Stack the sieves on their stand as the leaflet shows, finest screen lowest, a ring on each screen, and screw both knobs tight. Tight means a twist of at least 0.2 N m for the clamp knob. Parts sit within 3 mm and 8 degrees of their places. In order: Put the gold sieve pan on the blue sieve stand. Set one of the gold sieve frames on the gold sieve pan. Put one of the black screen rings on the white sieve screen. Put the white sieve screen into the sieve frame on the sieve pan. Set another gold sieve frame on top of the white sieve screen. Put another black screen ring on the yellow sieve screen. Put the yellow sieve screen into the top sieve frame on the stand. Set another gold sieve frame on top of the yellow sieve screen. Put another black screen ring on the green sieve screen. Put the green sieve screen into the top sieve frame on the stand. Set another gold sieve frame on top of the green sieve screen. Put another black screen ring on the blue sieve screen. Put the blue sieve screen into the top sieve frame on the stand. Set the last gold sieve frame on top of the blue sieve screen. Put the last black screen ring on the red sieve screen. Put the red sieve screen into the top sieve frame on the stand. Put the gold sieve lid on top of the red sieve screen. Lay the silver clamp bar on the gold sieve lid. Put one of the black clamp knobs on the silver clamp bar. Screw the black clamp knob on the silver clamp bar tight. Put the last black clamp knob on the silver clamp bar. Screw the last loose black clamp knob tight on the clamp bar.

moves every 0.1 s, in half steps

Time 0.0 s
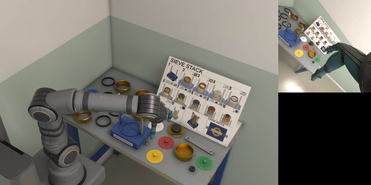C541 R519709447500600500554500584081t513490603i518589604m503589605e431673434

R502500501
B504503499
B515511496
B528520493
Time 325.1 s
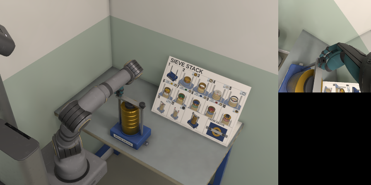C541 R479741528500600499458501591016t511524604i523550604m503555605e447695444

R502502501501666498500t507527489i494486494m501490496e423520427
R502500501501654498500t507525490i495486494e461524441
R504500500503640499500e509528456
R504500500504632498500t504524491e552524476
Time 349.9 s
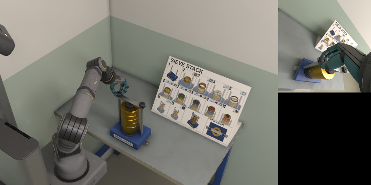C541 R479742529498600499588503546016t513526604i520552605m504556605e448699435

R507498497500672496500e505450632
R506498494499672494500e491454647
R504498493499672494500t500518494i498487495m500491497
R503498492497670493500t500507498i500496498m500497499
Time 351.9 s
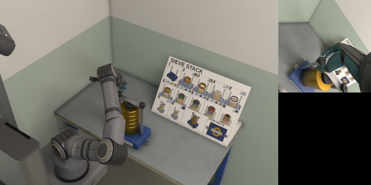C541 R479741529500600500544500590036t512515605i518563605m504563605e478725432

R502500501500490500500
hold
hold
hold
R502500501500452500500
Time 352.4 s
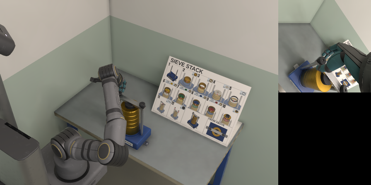C541 R479741529500600500539500592036t512515605i518563605m504563605e479726432

R503500499499404502500e557580533
R504500500499362502500
R504502500500344500500
R501504503500336500500e555548593
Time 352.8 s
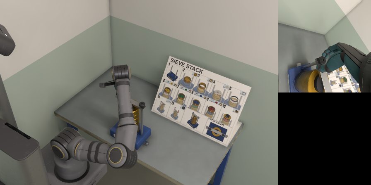C541 R480741528500600499484501599036t512515605i518563605m504563605e488738438

R501504503500332500500e531490590
R501502503502332501500e510442586
R501498503502340501500t500504500i500497500m499498501e499424589
R501496503503382502500t500510500i500491500m499492501
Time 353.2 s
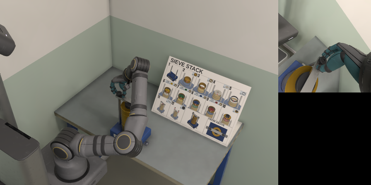C541 R480742528501600498420502560035t513515605i518563605m504563605e492734452

R501496503503430502500t500507500i500491500m500491500
Rt501510498i500494499m500497499
Rt502520493i499489496m500495497
Rt503531486i499482492m500493496
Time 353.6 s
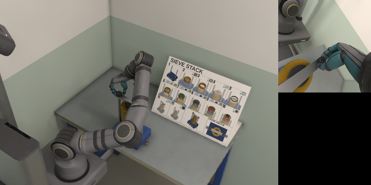C541 R480742529500600500403500524021t513522605i518556605m503556605e492731458

R499498502500506500500t503531486i499480492m500492497
R499498502500538500500t504531486i500479492m501492497
R497498501500576500500t504530486
R498498499500608500500
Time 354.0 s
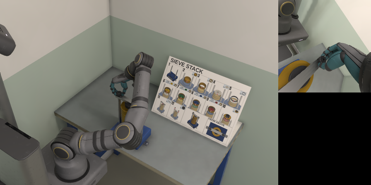C541 R480742529500600500407500537017t511525604i520555605m504554604e491730454

R498498499500626500500
R498498499500632500500
R499498502500634500500
R499498502502634501500t510528487i496482493
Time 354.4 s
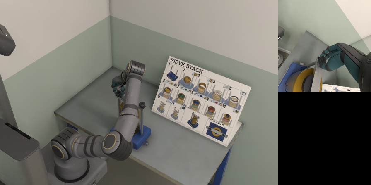C541 R480742528500600499449501586016t508526604i521554605m504555604e481723437

R499498502503634499500
R499498502503634499500t511527488
R499498502503626499500m500493498
R501500503502594501500t510527488
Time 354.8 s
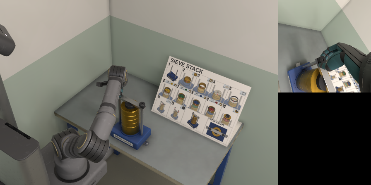C541 R480742528500600500516500599017t510526604i520555605m504555604e461711428

R501500503502556501500
Rt511523491i497484494m500494498
R501498503500510500500t511525489i497482493
Rt512525489i497483493
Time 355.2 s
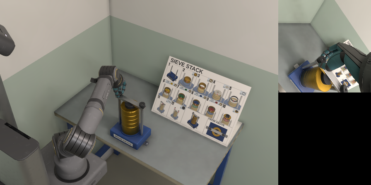C541 R479742528500600500539500592017t511525604i519555605m503555604e453706428

Ri497483494
Rt507526488i498483493m500493497
Rt506528488i498482493
Ri499481493
Rt505528487i498481492m501493497
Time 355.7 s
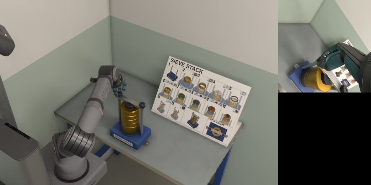C541 R479742528500600500540500592017t515525604i518555605m503555604e453706428

R503498502500504500500
R503498502500528500500
R504498500500554500500e459472517
R504498500500576500500e462468523
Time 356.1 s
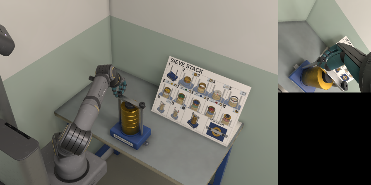C541 R479742529500600500553500585017t515525604i517555605m503555604e450704429

R504498500500582500500t504529487m501492497e477472530
R504498500500566500500
hold
hold
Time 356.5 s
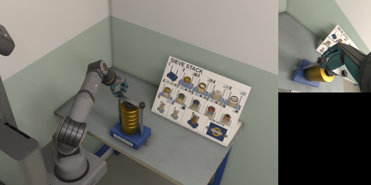C541 R479742529500600500577500564018t510525604i517555605m504556604e447701433

R507498497
hold
Rt510529487i500482493
hold
hold
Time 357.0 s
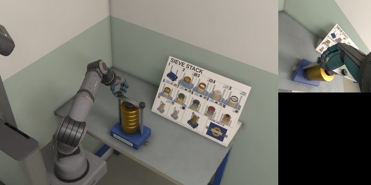C541 R479742529500600500578500563017t511525604i520554605m504556604e447700433

hold
Rt510528488i497483494m500491496
R502500501500500500500
hold
hold
R503500499
R502500501
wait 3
Rt510526489
Rt505513496i498492497m500496498
Rt500499500i500501500m500500501
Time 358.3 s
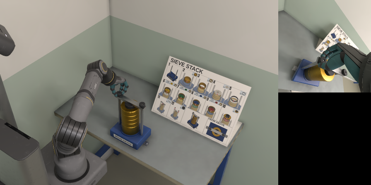C541 R479742529500600500577500563018t511524604i519554605m504556604e447700433

Rm500501500
Rt501499500i500502500m500502500
Rt501499500i500502500
Rt501497500i500503500m500503500
Rt501489500i499510500m500509500
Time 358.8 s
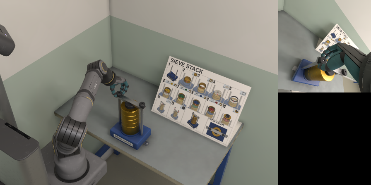C541 R479742529500600500578500563025t511521604i520558605m504559605e447700433

Rt501488500i499512500m500511501
Rt501491500i499508500m500507501
Rt501496500i499503500
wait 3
Rt500505500i500497500m500496500
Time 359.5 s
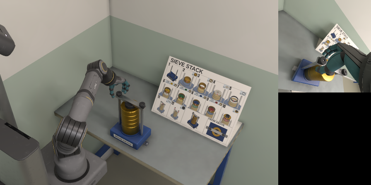C541 R479742529500600500578500563045t512511604i518568605m504568606e447700433

R503498499t500510500i500491500m500491500
R506496499t500513500i500488500m500488500e508504498
Rt500511500i500488500m500487500e511504497
Rt500503499i500498499m500498499
